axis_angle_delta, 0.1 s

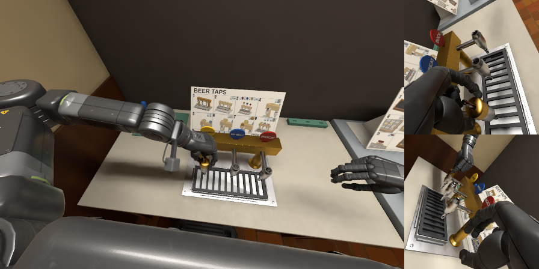R 251 -387 222, 14 38 -91, 31 86 40, 26, tips 15 26 124, 24 67 126, 7 68 126, -10 40 66, -21 39 60. L 279 26 201, -6 -2 -100, -34 94 0, 9, tips 0 -30 124, 30 -64 126, 7 -44 69, -10 -41 62, -21 -40 56. Base. Head 7 52. Camera 74 7 625, 60 7 -80, 12 -99 0

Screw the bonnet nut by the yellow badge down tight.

right position: 0.0 0.0 0.0; gripper: 2.6; thumb: 0.0 -0.1 0.0; index: 0.0 -0.1 0.0; middle: 0.0 0.0 0.0; ring: 0.0 0.0 0.0; little: 0.0 0.0 0.0
left position: 0.1 0.0 0.0; rotation: -0.89 0.07 -0.45 0.1; gripper: 0.5; thumb: -0.4 -0.1 0.0; index: 0.4 0.2 0.0; middle: 0.0 0.0 -0.1; ring: 0.0 0.0 0.0; little: 0.0 0.0 0.0
base: 0.0 0.0 0.0
head: -0.1 0.0
